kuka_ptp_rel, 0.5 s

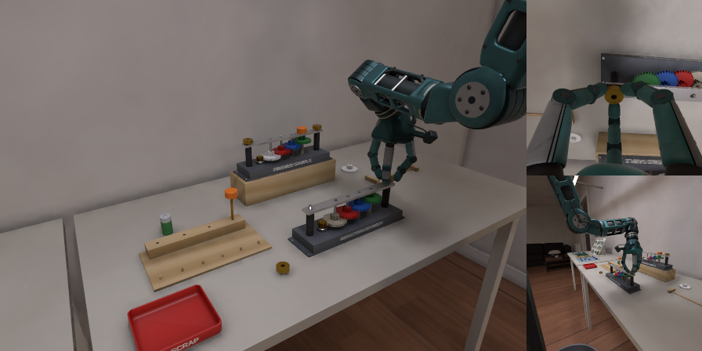R joints -1 10 86 -39 -110 -76, 411 -58 909, 0 -1 -100, 38 93 -1, 25, tips 0 -21 153, 17 10 153, -18 11 153. Torso joints 840. Base. Camera -151 546 1257, 83 -39 -40, -44 -90 -3

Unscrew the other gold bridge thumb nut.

PTP_REL {A1 -0.73, A2 -2.13, A3 2.85, A4 -1.29, A5 5.85, A6 -8.59}
GRIP(5.1)
SET_thumb({thumb_x 0.0, thumb_y 24.5, thumb_z -13.1})
SET_index({index_x -29.0, index_y -16.7, index_z -21.1})
SET_middle({middle_x 28.8, middle_y -16.6, middle_z -20.1})
